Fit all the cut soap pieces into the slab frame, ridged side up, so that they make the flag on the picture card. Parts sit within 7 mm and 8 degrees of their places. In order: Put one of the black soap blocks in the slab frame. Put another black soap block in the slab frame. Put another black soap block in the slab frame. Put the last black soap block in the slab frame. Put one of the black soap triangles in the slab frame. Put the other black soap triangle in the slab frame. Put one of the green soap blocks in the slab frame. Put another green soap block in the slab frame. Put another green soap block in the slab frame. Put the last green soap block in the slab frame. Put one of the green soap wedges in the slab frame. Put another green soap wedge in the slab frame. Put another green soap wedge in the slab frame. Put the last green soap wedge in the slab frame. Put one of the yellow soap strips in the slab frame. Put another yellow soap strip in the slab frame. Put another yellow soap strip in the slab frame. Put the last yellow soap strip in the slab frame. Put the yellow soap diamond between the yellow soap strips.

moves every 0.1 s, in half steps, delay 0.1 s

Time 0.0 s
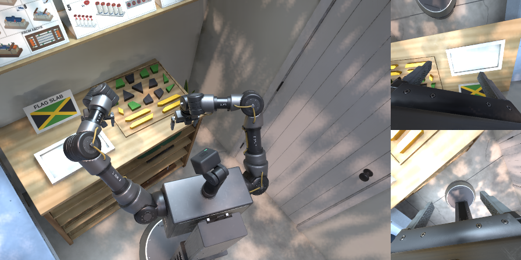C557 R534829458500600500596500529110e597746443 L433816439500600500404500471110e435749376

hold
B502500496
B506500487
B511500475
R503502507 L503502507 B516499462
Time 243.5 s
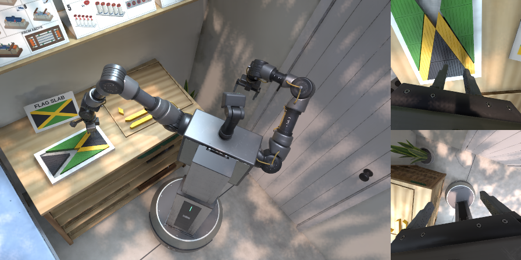C557 R622829522500600500593500464110e663746472 L414877468500600500469500595037e450753461

L525500609500488500500
L540500606502486500500
L557498598502486500500e517494547
L569498588500488500500
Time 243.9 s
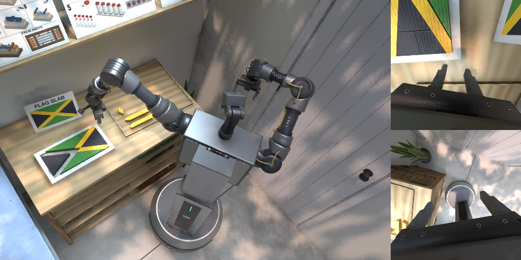C557 R622829522500600500593500464110e663746472 L422877493500600500459500591041e451753474

L583498576500488500500
L595498566500488500500
L601500551500486500500
L605502539502486500500
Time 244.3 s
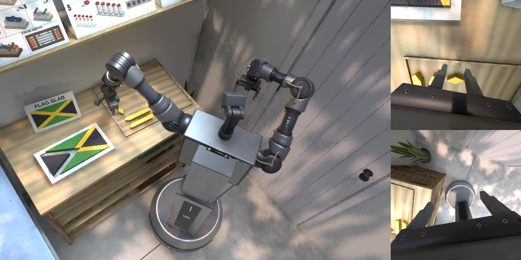C557 R622829522500600500593500464110e663746472 L438877505500600499452500588041e455751480

L611504528502488498500e523490534
L609508515500488498500
L598512505500490498500e501508522
L585516501500492498500e490518515
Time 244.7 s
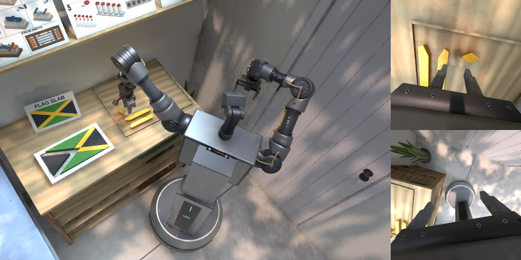C557 R623829522500600500593500464110e663746472 L460878510499600500444500583041e460749487

L561514498500494500500
L543510495500494500500
L525504496
hold
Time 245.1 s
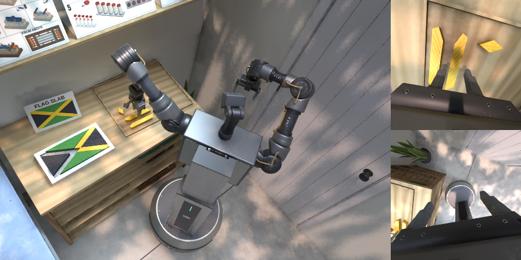C557 R622829522500600500593500464110e663746472 L472881509499600500440500580041e459752492

hold
hold
L498510502
L500518502
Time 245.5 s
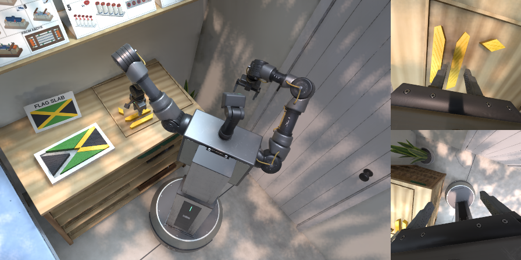C557 R622829522500600500593500464110e663746472 L472881509500600500440500580041e459752492

L500524502
L498526502
L498524500
L500518500
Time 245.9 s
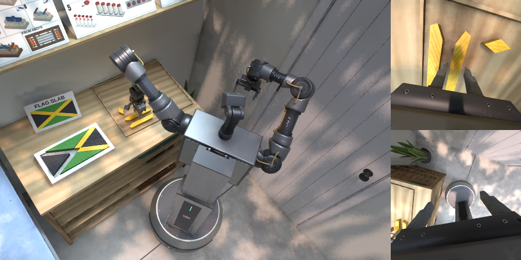C557 R622829522500600500593500464110e663746472 L471886510500600500440500580041e456757495

L500510500
hold
hold
L500500500500500500495
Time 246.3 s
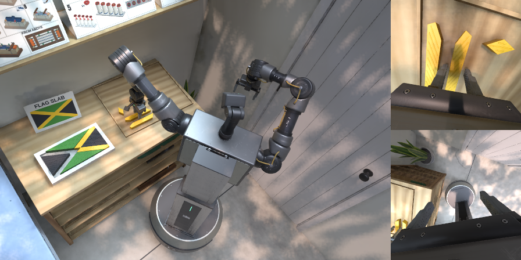C557 R623829522500600500593500464110e663746472 L471888510500600500440500580041e455759496

hold
L500500500500500500495
hold
L502500500500500500495
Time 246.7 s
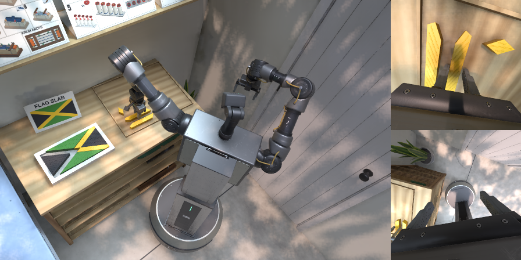C557 R622829522500600500593500464110e663746472 L471888510500600500440500580032e455759496

hold
L500500500500500500495
hold
hold
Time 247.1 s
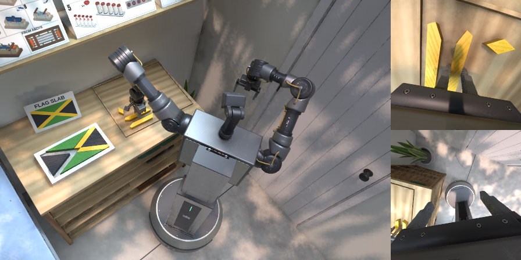C557 R623829522500600500593500464110e663746472 L471888510500600500440500580026e455759496

hold
L500488500500500500495
L502474500
L502456498
L500446498
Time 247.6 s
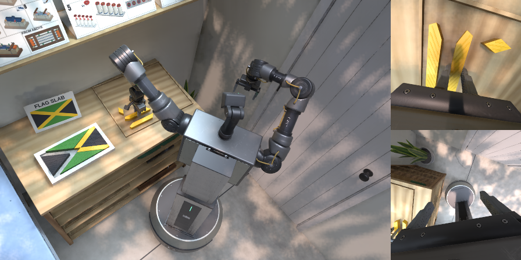C557 R622829522500600500593500464110e663746472 L471885510500600500440500580026e456757495

L486446498500498500500e514458448
L470454497e494476434
L448472494500494500500e469500424
L431488489500492500500
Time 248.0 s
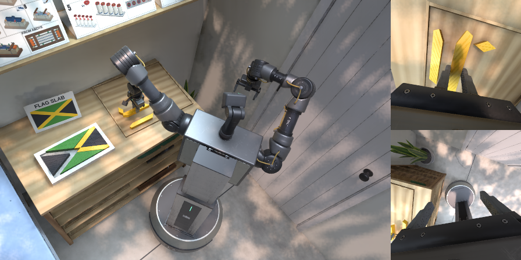C557 R623829522500600500593500464110e663746472 L468875510500600500439500579026e459749485

L414498480500490500500
L401500472500488500500
L398500464500488502500
L400498456500488502500
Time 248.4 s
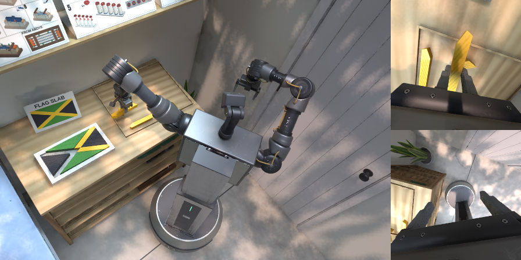C557 R623829522500600500593500464110e663746472 L450874505501600500433500575026e453751472

L403498448500488502500
L408500443500488500500
L411500435500488500500
L416498432500488502500e493506470
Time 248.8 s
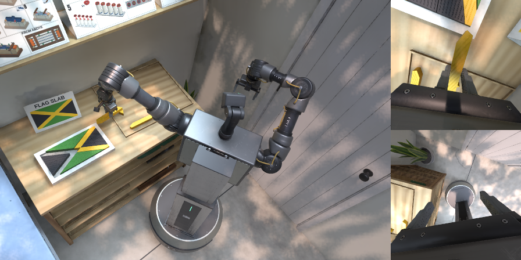C557 R622829522500600500593500464110e663746472 L428874493501600500427500568026e449753461

L419498426500488502500
L423498423500488502500
L428498418500488500500
L431498414498488502500
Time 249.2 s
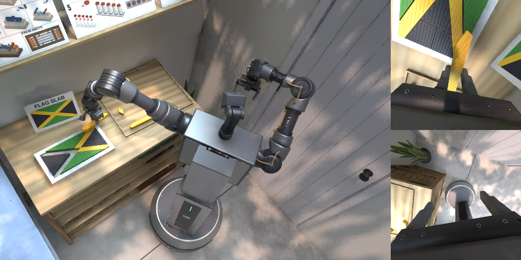C557 R623829522500600500593500464110e663746472 L413874480500600500422500562026e448754456

L435498411498488502500
L442498408500488502500
L448498405500488500500
L453498403500488500500
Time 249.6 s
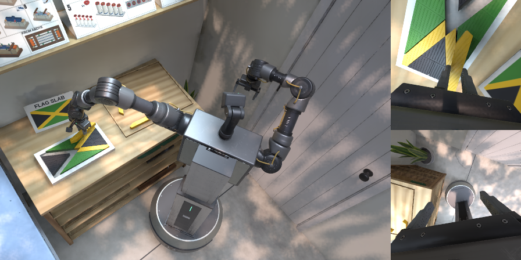C557 R622829522500600500593500464110e663746472 L400874462500600500417500555026e446758448

L457500400500486500500
L461500401500488502500
L466502397498488502500
L470506396498488500500
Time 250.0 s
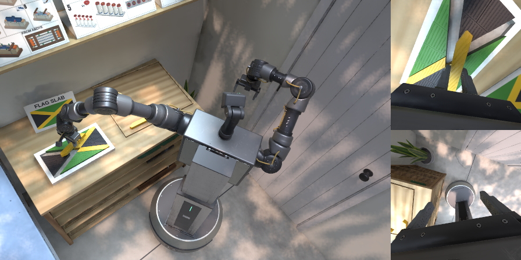C557 R622829522500600500593500464110e663746472 L391874439500600500412500547026e444764436

L479512405500488500500
L484516423500492500500
L489514440500494502500
L494508459498496502500
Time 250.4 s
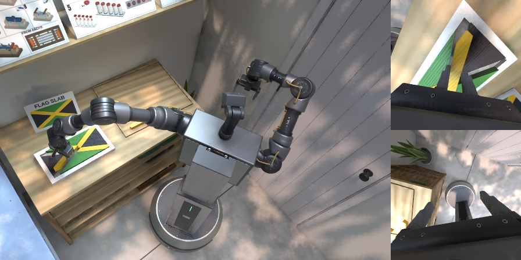C557 R622829522500600500593500464110e663746472 L387877423500600500409500542026e443769430

L498504477
L499500492500498500500
hold
L500498500500500500500
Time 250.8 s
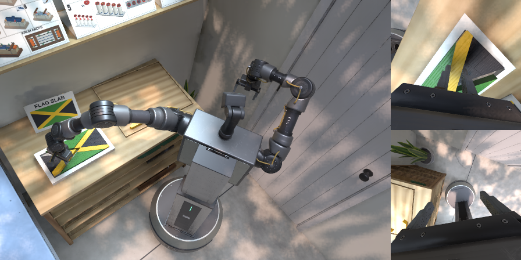C557 R623829522500600500593500464110e663746472 L386878419500600500408500540026e443771427

hold
hold
L499500504
L499502504
L500504502
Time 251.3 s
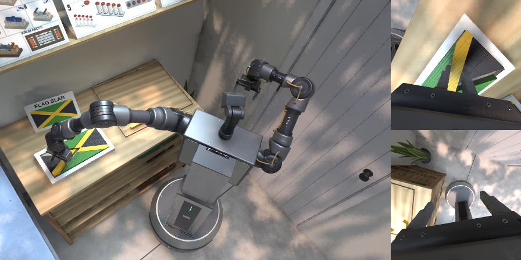C557 R622829522500600500593500464110e663746472 L386878419500600500408500540026e443771427

L500506500
L500508500
L500508500
L500510500
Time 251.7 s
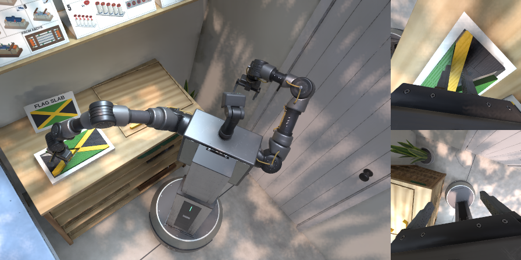C557 R622829522500600500593500464110e663746472 L386880420500600500408500540026e442772427

L500510500
L500510500
L500508498
L500508498
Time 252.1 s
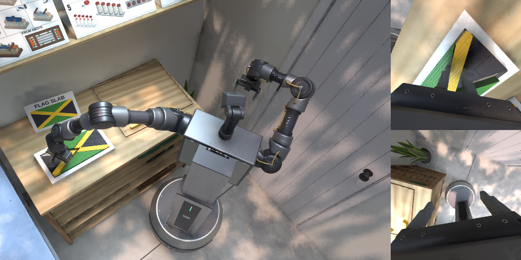C557 R622829522500600500593500464110e663746472 L386882420500600500408500540026e441774427

L500506498
L499504496
L499500494
L499498496
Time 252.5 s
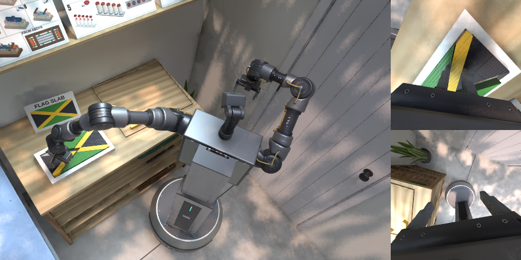C557 R622829522500600500593500464110e663746472 L386883419500600500408500540026e441775427

L499498496
hold
hold
L500500500500500500515
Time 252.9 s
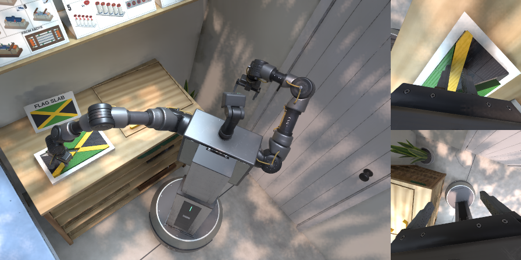C557 R623829522500600500593500464110e663746472 L385883419500600500408500540026e441775426

L500500500500500500508
hold
L502500500500500500495
hold
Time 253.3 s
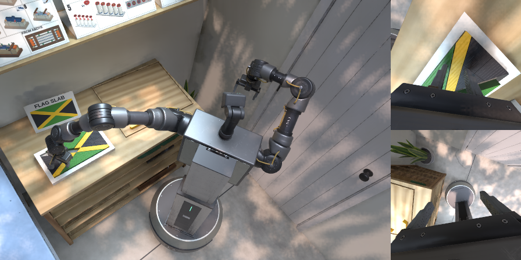C557 R622829522500600500593500464110e663746472 L385883418500600500408500540033e441775426

hold
L500498500
L500490498
L500482498
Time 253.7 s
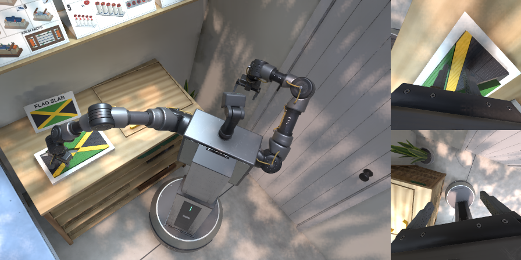C557 R622829522500600500593500464110e663746472 L385883419500600500408500540035e441775426

L500472498
L502468500500500500503
L500476500
L500490500500500500495
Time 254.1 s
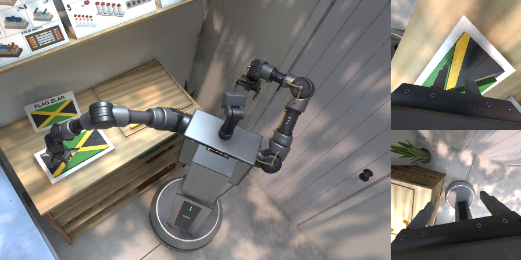C557 R622829522500600500593500464110e663746472 L385879418500600500408500540039e442772427

hold
hold
hold
hold
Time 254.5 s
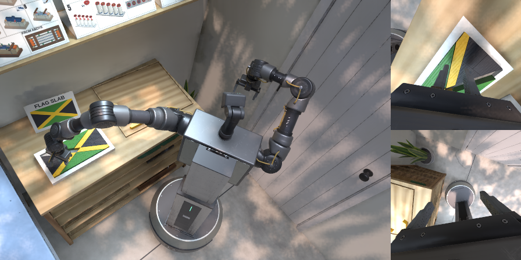C557 R622829522500600500593500464110e663746472 L385877418500600500408500540034e443771427

hold
R500498500
R500494500
R500490500e500490500 L500502500e496498499
R500484500e500484500 Le494494499
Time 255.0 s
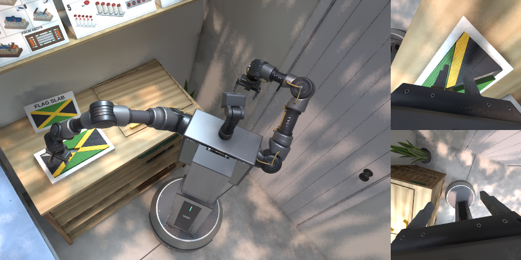C557 R622828522500600500593500464110e663745472 L385877418500600500408500540034e442771427

R500480500e502478502 Le492492499
R500476500e500476500 Le492492497
R500470500e500470500 Le490490496
R502466498e500466500 Le491490494
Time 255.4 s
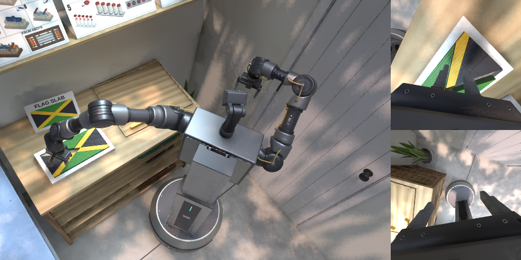C557 R622823522500600500593500464110e663740472 L385878418500600500408500540034e441769426

R502462498e502462500 Le489488494
R500460500e500458500 Le488488496
R500456500e500456500 Le488488496
R500456500e500456500 Le488490496
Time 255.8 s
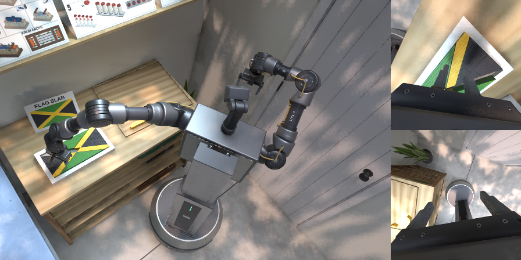C557 R622815522500600500593500464110e663734472 L385878418500600500408500540034e439767426

R500454500e500456500 Le488490496
R500454500e498456500 Le488490496
R500454500e498456498 Le490490496
R502454500e498456498 Le490490498
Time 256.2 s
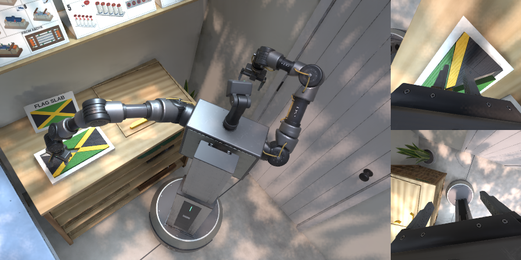C557 R622806522500600500593500464110e663725472 L385878418500600500408500540034e437765425

R502456500e500456498 Le490492496
R500458500e500458500 Le493494491
R500460498e502458502 Le496496487
R500464498e503460505 Le496498487
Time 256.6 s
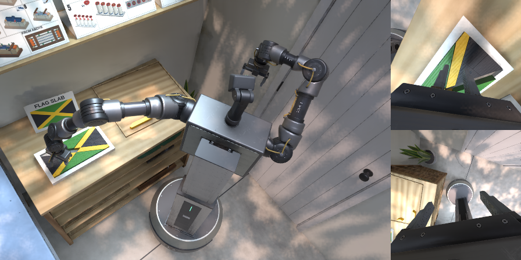C557 R622797522500600500593500464110e662716471 L385878418500600500408500540034e435764424

R500468500e502466502 L500498500e498498489
R500472500e500472502 Le497500491
R502478500e500478500 Le499500494
R502482500e500482500 Le499498496
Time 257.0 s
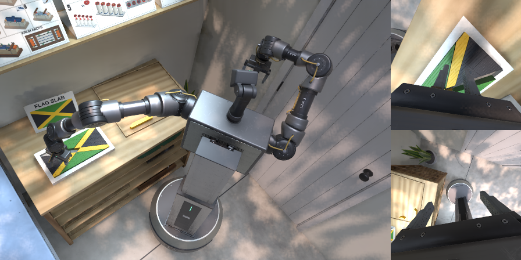C557 R622790522500600500593500464110e663708472 L385878419500600500408500540034e434764421

R500488500
hold
R500496500
hold
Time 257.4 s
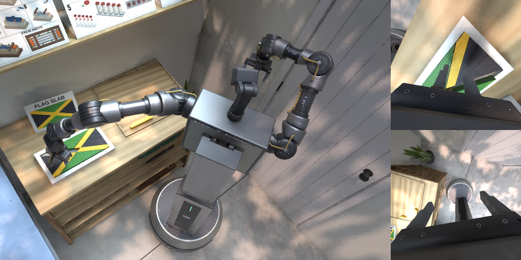C557 R622789522500600500593500464110e663706472 L385878418500600500408500540034e434764421

hold
L502498502
L504498515500502500500
L505496531500504500500
L508496552500506500500
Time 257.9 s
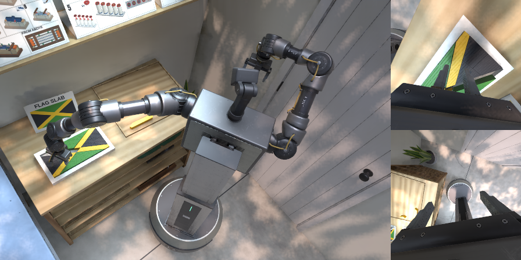C557 R622789522500600500593500464110e663706472 L386877419500600500408500540034e434763421

L513498569500508500505
L520500588500510500500
L526500601500510500500
L534500607500512500500
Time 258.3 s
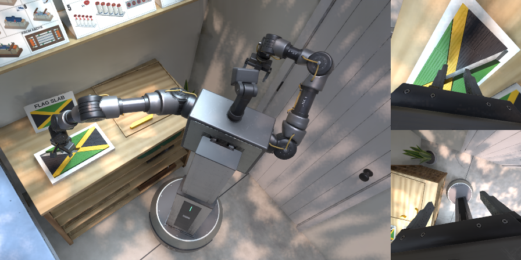C557 R622789522500600500593500464110e663706472 L389877436500600500411500546039e432759429

L540500606500512500500
L546500605500512500500
L551500599500512500500
L556500596500512498504
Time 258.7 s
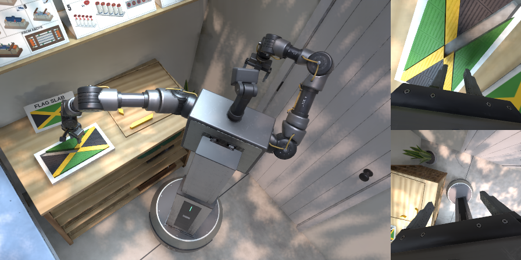C557 R622789522500600500593500464110e663706472 L397877457499600499415500553039e430756438

L562500595500512498500
L569500590500512500500
L576500585502512500500
L582500580502512500500e492506535
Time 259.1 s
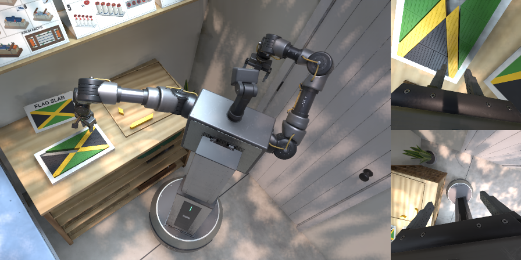C557 R622789522500600500593500464110e663706472 L411877476499600499420500560043e429755447

L586498572500512500500
L592498569500512498500
L599500564500512498503
L601500552500512500500
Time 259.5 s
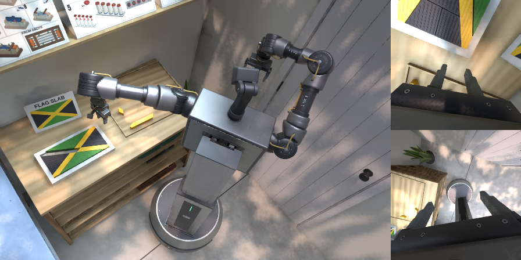C557 R622789522500600500593500464110e663706472 L426877489500600500425500566043e428756453

L605500543500512500500e497522544
L608498533500512500495
L609498525500512500500
L613502518500512500500
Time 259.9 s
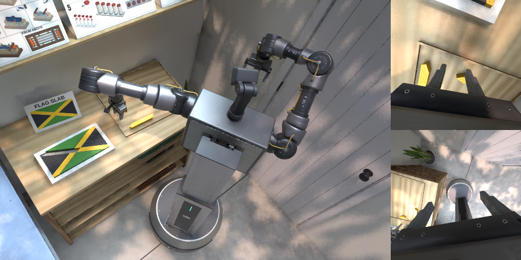C557 R622789522500600500593500464110e663706472 L448877498499600500431500572046e427761463

L612508510500512498500
L601512502500512498500
L583514497500510500500
L562512494498506500500
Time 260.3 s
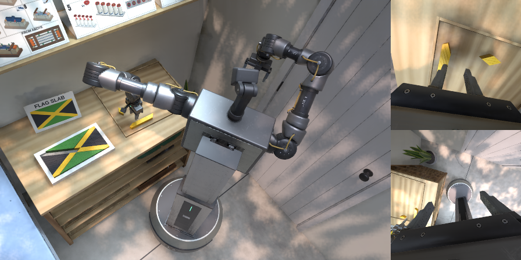C557 R622789522500600500593500464110e663706472 L470878500500600500437499578041e428768478

R500500498 L546510493500504500500
L523506494500502500500
hold
hold
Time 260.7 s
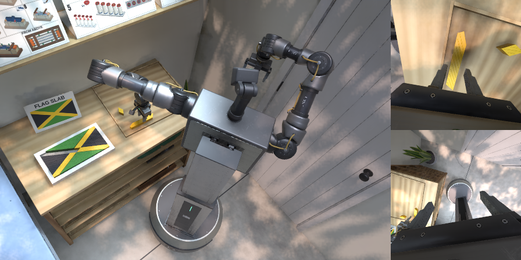C557 R622789522500600500593500464110e663706472 L479880499499600500440499580041e431774487

hold
L500508500
L500518500
L500526500
L500528502
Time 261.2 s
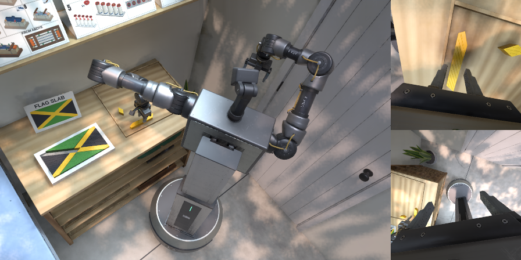C557 R622789522500600500593500464110e663706472 L479882499500600500440500580041e431775488

L500524502
L500516500
L500510498
hold
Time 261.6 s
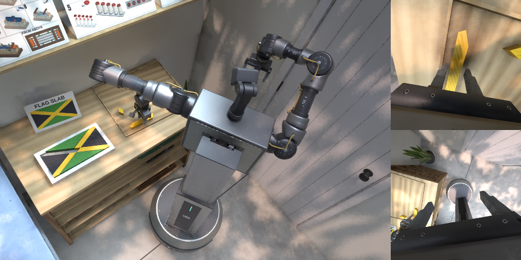C557 R622789522500600500593500464110e663706472 L479887499500600500440500580041e432777491

hold
hold
L500500500500500500495
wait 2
L502500500500500500495
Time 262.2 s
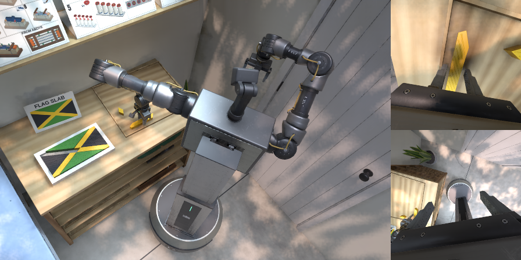C557 R622789522500600500593500464110e663706472 L479888499500600500440500580037e432777491

hold
L500500500500500500495
hold
L500500500500500500495
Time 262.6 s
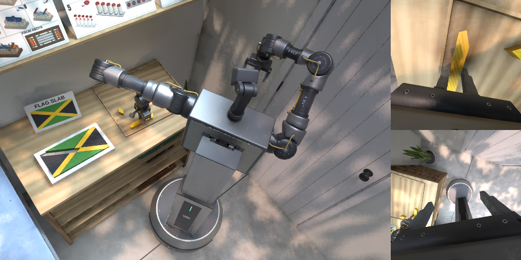C557 R622789522500600500593500464110e663706472 L479888499500600500440500580027e432777491

hold
hold
hold
L500498500500500500495
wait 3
L502488498
L502474498
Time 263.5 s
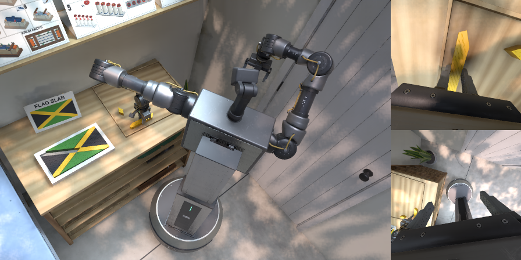C557 R622789522500600500593500464110e663706472 L479888499500600500440500580026e432777491

L502458500
L498448500
L486448502500502500500
L471454505e486470445
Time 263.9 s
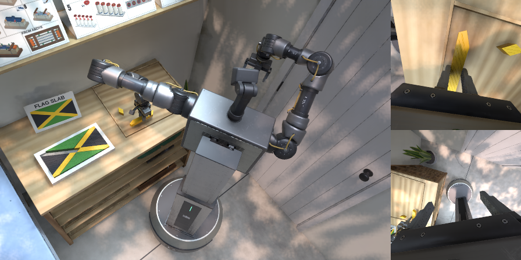C557 R623789522500600500593500464110e663706472 L478878500500600500440500580026e430772485

L450472508500504500500
L432488509500506500500
L412496506500508500500
L400498502500510500500e493468428
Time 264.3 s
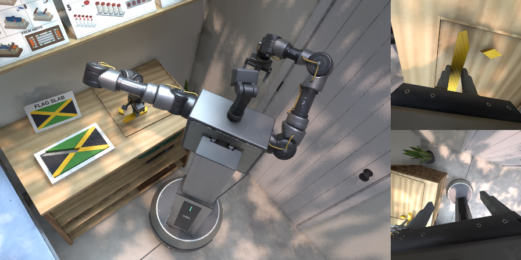C557 R622789522500600500593500464110e662707471 L465874501500600499444500583026e428765473

L393498495502510500500
L393498487502508500500
L391498475500508502500
L394498469500510502500e502480450
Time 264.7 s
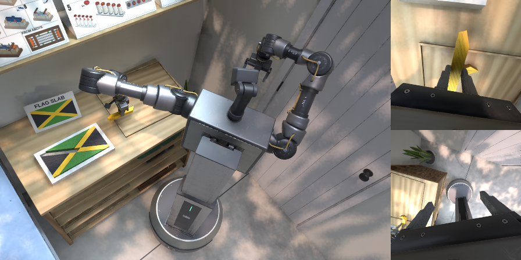C557 R622789522500600500593500464110e663706472 L444874499500600500449500586026e427759460

L393500463500510500500
L397500459500510500500
L399500449500510502500
L404498444502510502500
